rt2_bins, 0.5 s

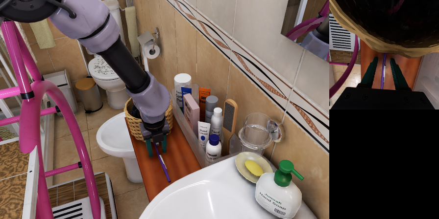R 65 488 14, -9 0 -100, -1 100 0, 36. Camera 610 395 671, -73 18 -65, 30 95 -8

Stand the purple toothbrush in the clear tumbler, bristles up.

0 132 130 137 131 130 124 255
